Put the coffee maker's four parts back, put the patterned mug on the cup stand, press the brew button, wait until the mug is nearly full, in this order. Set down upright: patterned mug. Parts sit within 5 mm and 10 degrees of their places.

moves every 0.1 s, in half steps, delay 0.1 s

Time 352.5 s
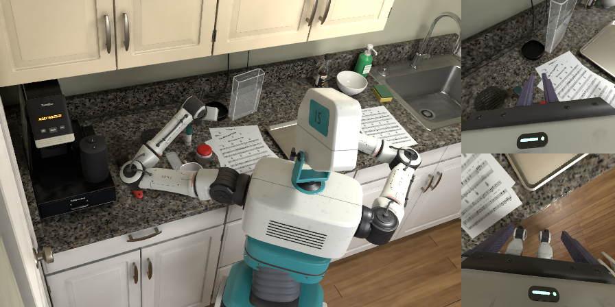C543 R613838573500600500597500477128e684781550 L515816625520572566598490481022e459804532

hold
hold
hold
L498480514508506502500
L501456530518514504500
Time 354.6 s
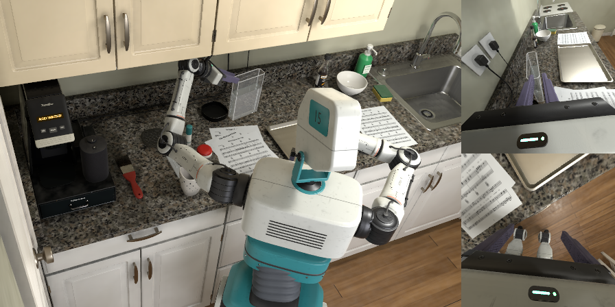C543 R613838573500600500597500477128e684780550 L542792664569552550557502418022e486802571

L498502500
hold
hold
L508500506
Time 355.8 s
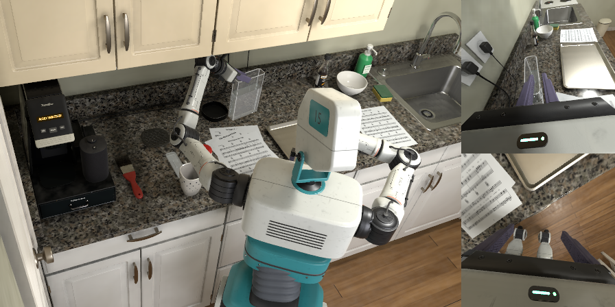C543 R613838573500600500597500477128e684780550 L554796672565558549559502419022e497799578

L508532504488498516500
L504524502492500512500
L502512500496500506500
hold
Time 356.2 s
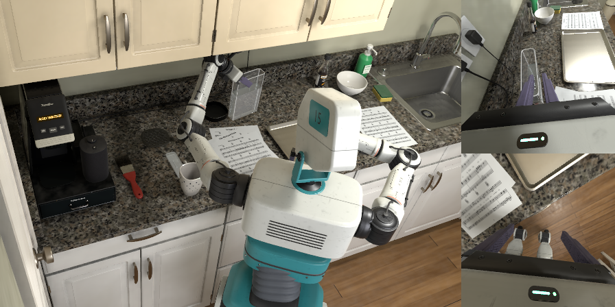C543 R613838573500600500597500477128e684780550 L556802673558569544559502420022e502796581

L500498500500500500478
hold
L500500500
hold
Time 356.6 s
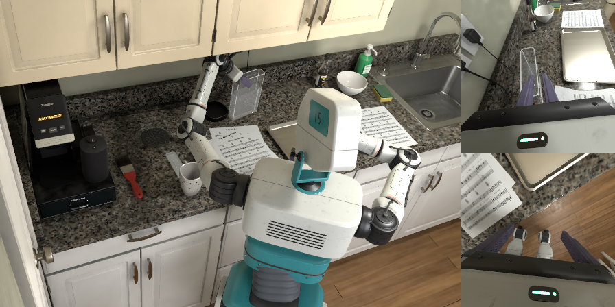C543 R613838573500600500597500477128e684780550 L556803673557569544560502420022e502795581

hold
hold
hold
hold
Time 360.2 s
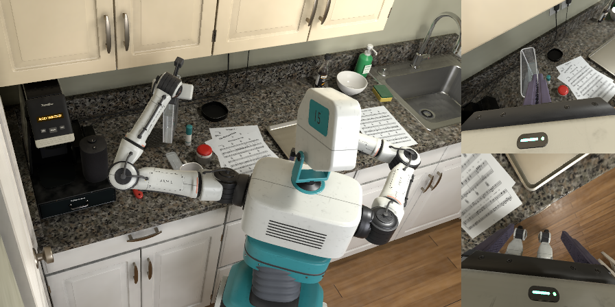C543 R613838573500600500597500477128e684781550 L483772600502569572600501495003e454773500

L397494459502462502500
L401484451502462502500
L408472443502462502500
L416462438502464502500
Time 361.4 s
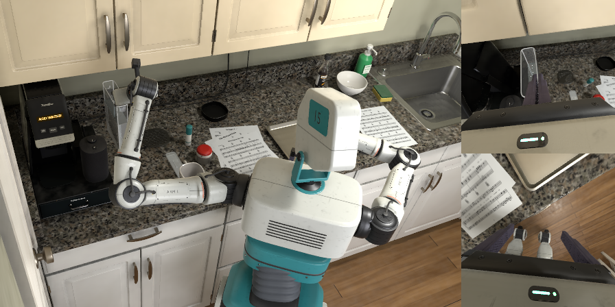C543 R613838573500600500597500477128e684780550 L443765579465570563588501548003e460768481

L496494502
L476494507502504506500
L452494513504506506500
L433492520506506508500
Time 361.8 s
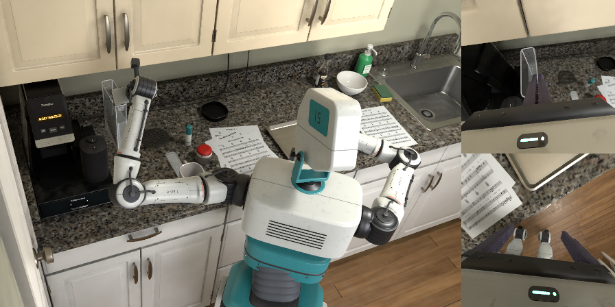C543 R613838573500600500597500477128e684780550 L441765580465569563588502547003e460768481

L425490520504506508500
L425490520504506508500
L428490516506504508500
L434494510506502508500
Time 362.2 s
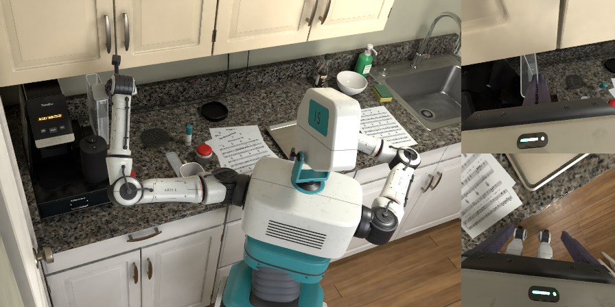C543 R613838573500600500597500477128e684780550 L423765585466566567591505542003e458771486

L442496502504500508500
L452498499
L458498499
L464500499504500504500
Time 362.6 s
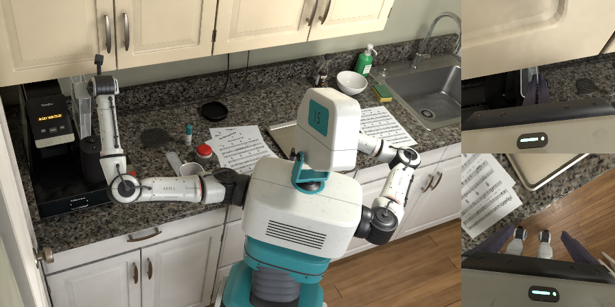C543 R613838573500600500597500477128e684780550 L411765586464564568591507541003e457772488

L472500497
L486504498
L498508498
L506506496
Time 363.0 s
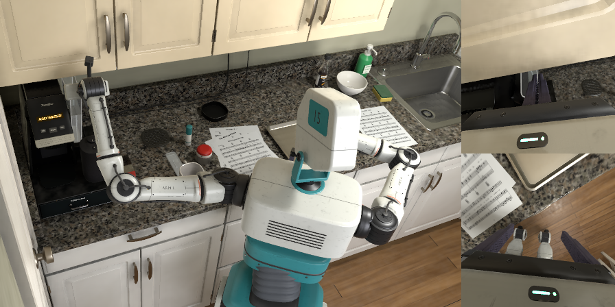C543 R613838573500600500597500477128e684780550 L405767586464563569591506541003e457773489

L508502488
L512496484
L510496484500500502500
L504498496496500500500
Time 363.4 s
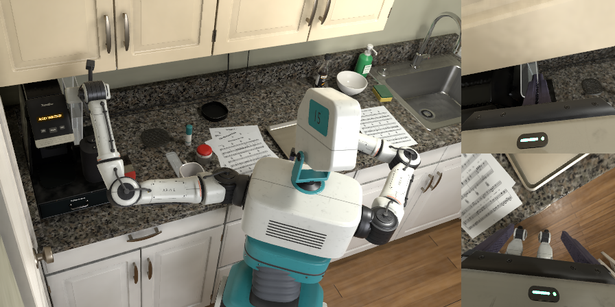C543 R613838573500600500597500477128e684780550 L406769584464563569591507541003e457774486

L496498504496500498500
L492498508494500496500
L492500508494498496500
L492500508496498498500
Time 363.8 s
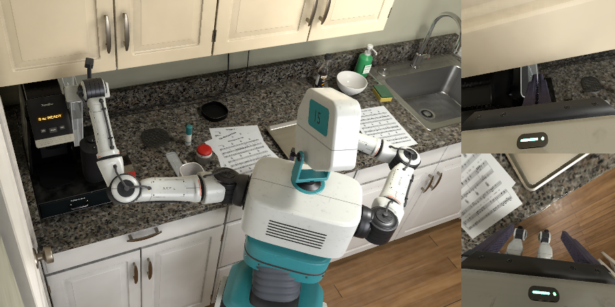C543 R613838573500600500597500476128e684780550 L405769586466567566591506541003e456772491

L494498508498500498500
hold
hold
L500496500
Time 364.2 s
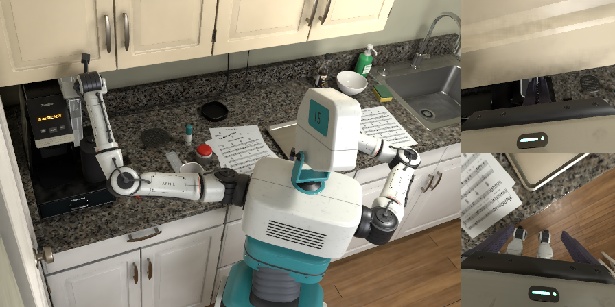C543 R613838573500600500597500477128e684780550 L404770587467569565591505541003e456770493

hold
L500500500500500500517
hold
hold
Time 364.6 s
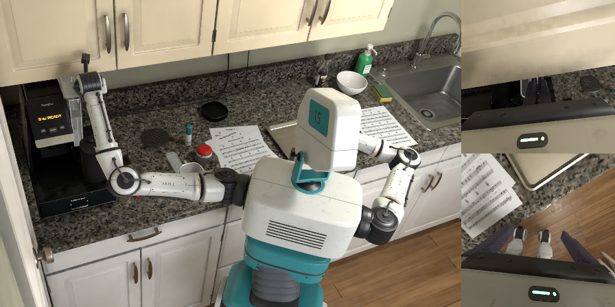C543 R613838573500600500597500477128e684780550 L404770587468569565591504541003e456770494

hold
hold
hold
L500496498
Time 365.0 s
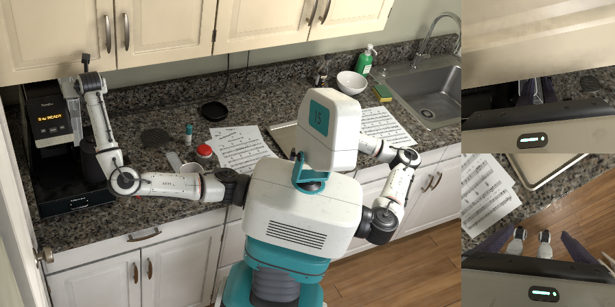C543 R613838573500600500597500477128e684780550 L404770587467569565591505541020e456770494

L502480492502500498500
L506466482502500496500
L511460472
L519460461500500498515
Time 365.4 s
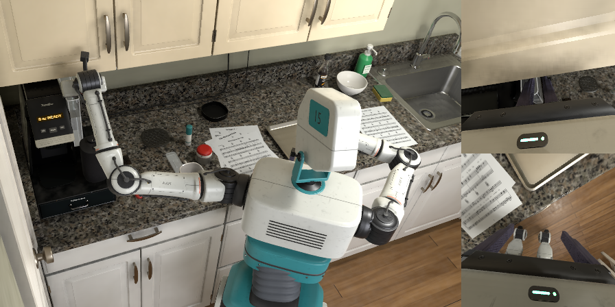C543 R613838573500600500597500477128e684780550 L405765584469569565591503541020e456768493

L533462447498506502500
L538468443492516508500
L531482457486530514500
L521496477481540521500
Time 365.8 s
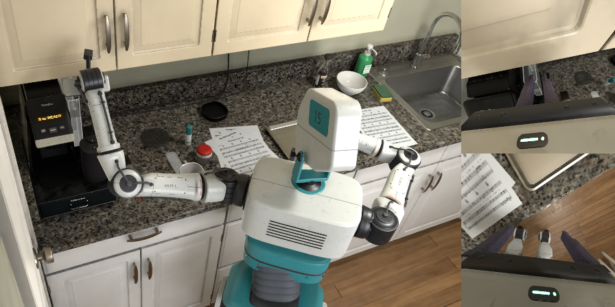C543 R613838573500600500597500477128e684780550 L412757573471570565594508533032e458766488

L518506490479544523500
L520510493479544523500
L522516495479544523500
L522524497479544523500
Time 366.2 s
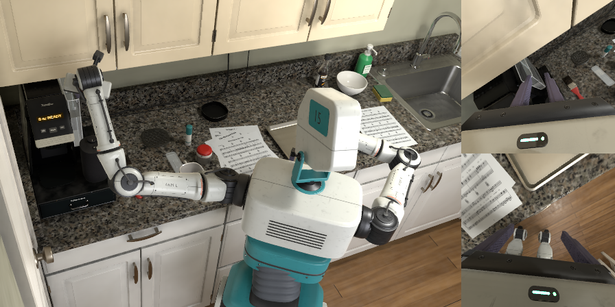C543 R613838573500600500597500477128e684780550 L416758571480576562596527499035e458764490

L524534499479546521500e502496498
L528542503479546521500e506492488
L530550505481544521500e502504490
L536558511481544521500
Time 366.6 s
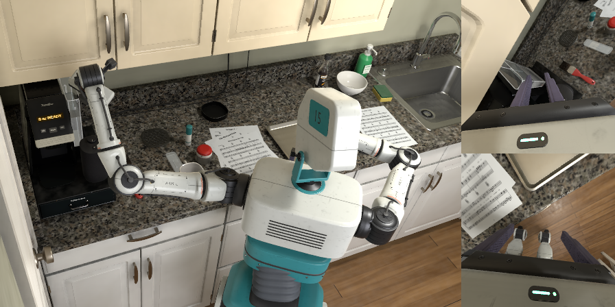C543 R613838573500600500597500477128e684780550 L422766571487583555584539462035e459764489

L538566515479546519500
L540574517479546519500
L545582519478546517500
L547586521476544517500
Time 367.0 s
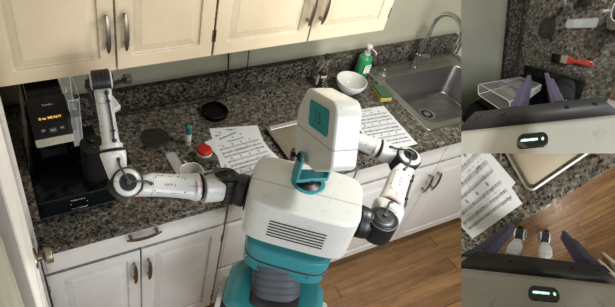C543 R613838573500600500597500477128e684780550 L430782574491589545559541431035e457769490

L549590523476546515500
L551592523476546513500
L549588521476546511500
L549582519476546511500
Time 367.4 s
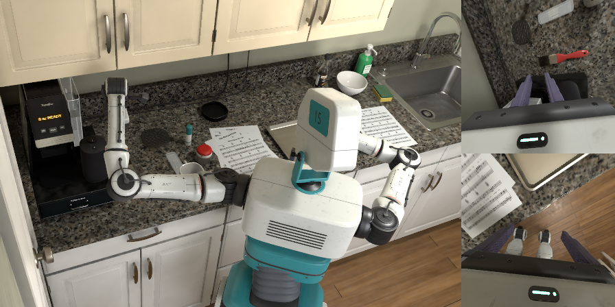C543 R613838573500600500597500477128e684780550 L440799579494594533531533411035e456772492

L548576515476548507500
L548570513476548505500
L550562509476548503500
L552554507478548501500
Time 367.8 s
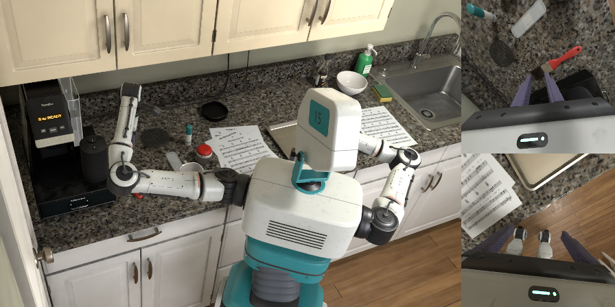C543 R613838573500600500597500477128e684780550 L452818582497599515490514402035e454772502

L554546507478548499500
L554540507480548497500
L556536510484550494500
L560534512486550492500
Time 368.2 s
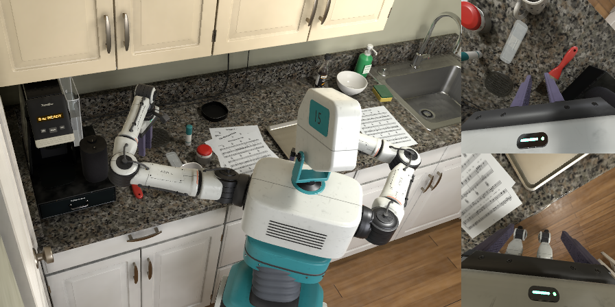C543 R613838573500600500597500477128e684780550 L462827584501600501459501409035e454774510

L562530516486550488500
L563528518486550486500
L563530520486548484500
L561528518486546484500
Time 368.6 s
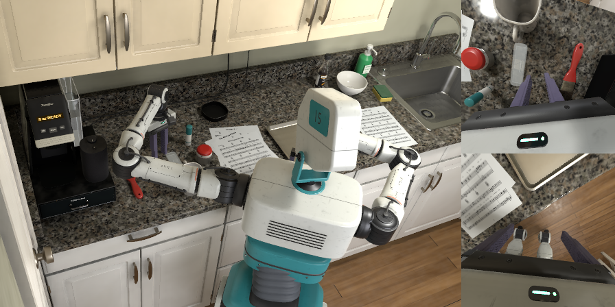C543 R613838573500600500597500477128e684780550 L475834587506599488427496431035e454778523

L550522515490536486500
L536514511494524488500
L518506506496512494500
L506502502
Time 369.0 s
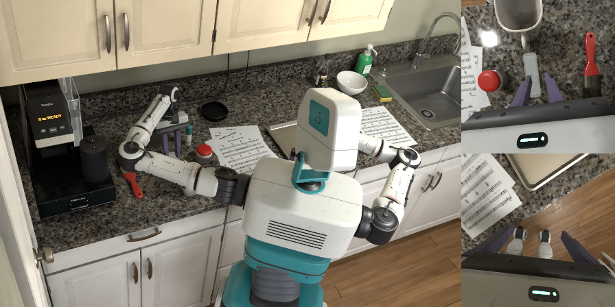C543 R613838573500600500597500477128e684780550 L487839590512596477411500455035e457784535

hold
hold
hold
L504516502
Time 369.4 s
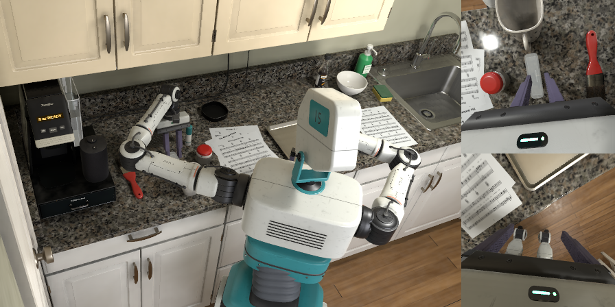C543 R613838573500600500597500477128e684780550 L487839590512596476411500455035e457784535

L508530502500498500500
L508530500
L504526500
L502522500
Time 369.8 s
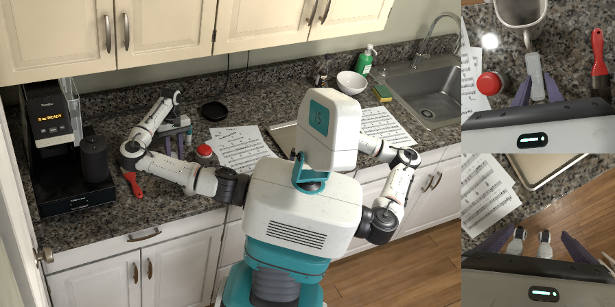C543 R613838573500600500597500477128e684780550 L488843591512596476411500455035e457785535

L502520502
L500512500
hold
hold
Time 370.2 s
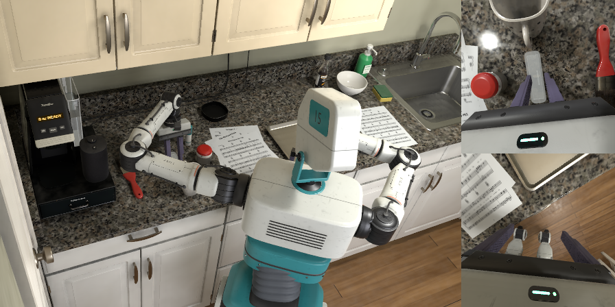C543 R613838573500600500597500477128e684780550 L489847591512596477411500455035e457785535

L500502500500498500465
hold
L500502500500500500500
hold
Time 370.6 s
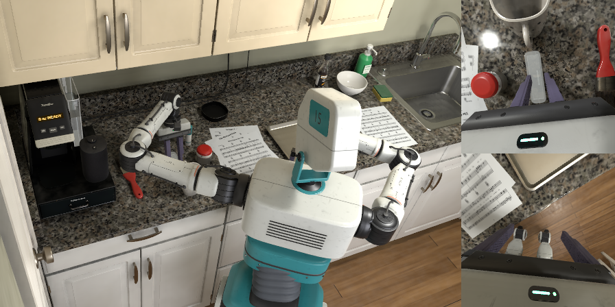C543 R613838573500600500597500477128e684780550 L489847591513597477411501454031e457785535

hold
hold
hold
hold
L494486510
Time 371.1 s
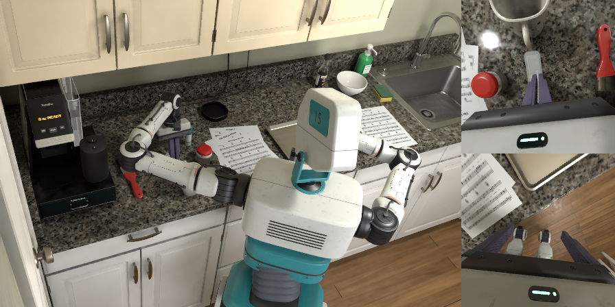C543 R613838573500600500597500477128e684780550 L489847591513597477411501454005e457785535

L489472522500496500500
L479464537500484500500
L471466545500470500500
L471476539500456502500
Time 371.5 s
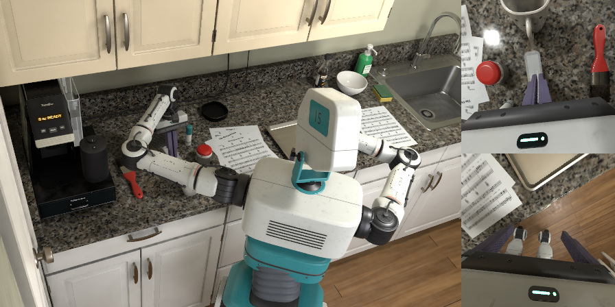C543 R613838573500600500597500477128e684780550 L484840598516596478417501444005e459787540

L475486529500444502500
L477488525502440502500
L477486527502440500500
L475488527500440500500
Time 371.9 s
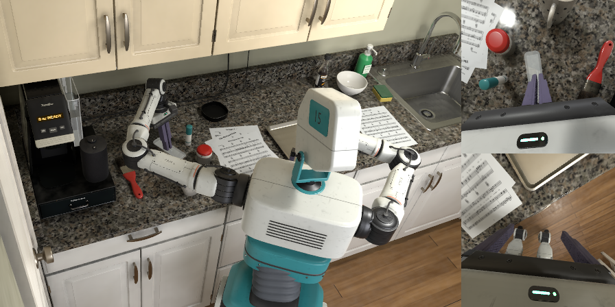C543 R613838573500600500597500477128e684780550 L479837604523597487449500414005e459786539

L473490529500438500500
L471490529500438502500
L471490531500440502500
L473492535500440500500
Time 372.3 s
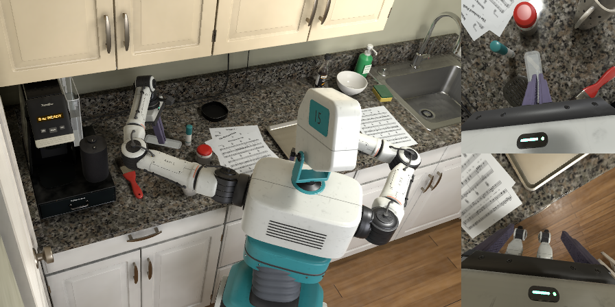C543 R613838573500600500597500477128e684780550 L474835609526597497488500401005e458785538

L475492539502438500500
L479492541502438500500
L483494544500440500500
L489496550500440500500
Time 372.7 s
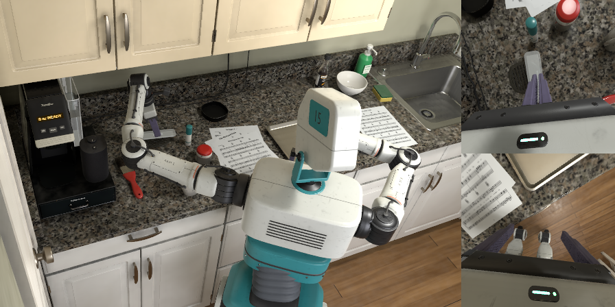C543 R613838573500600500597500477128e684780550 L468834618525596509534500406005e458785539

L495496554500440500500
L506496560502438500500e511502526
L518498564502438500500e515502532
L532498569502440500500e521504541
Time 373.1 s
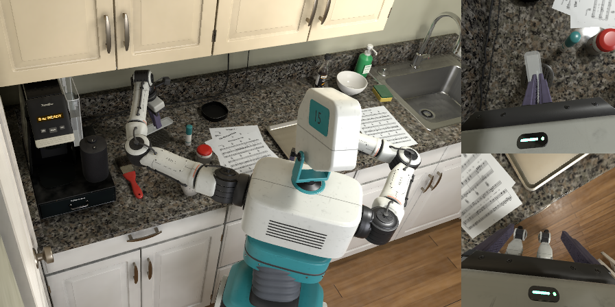C543 R613838573500600500597500476128e684780550 L468833630518596519572500431005e461787544

L546500573502440500500
L560500572502438500500
L570504570500438500500
L578506562500438500500
